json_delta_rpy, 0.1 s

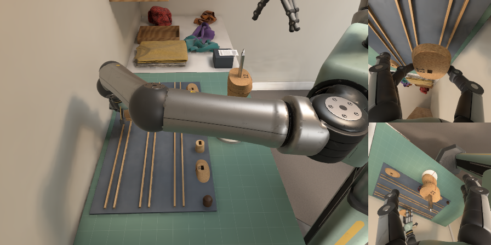R 368 -199 1254, -2 0 -100, -98 22 2, 126, tips 0 -76 145, 23 74 147, 0 74 147, -23 103 129. L 737 193 939, 27 -48 -83, 79 61 -9, 66, tips 0 45 145, 23 -85 143, 0 -39 146, -23 -81 144. Base. Camera 85 694 1575, 45 -59 -67, -80 -60 0

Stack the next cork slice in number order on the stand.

{"left": {"position": {"x": -12.1, "y": -8.7, "z": 16.8}, "rotation": {"roll": 0.2, "pitch": 0.0, "yaw": -0.6}, "grip": 0.41, "index": {"index_x": 0.0, "index_y": 1.7, "index_z": 1.3}, "ring": {"ring_x": 0.0, "ring_y": 1.4, "ring_z": 0.6}}}
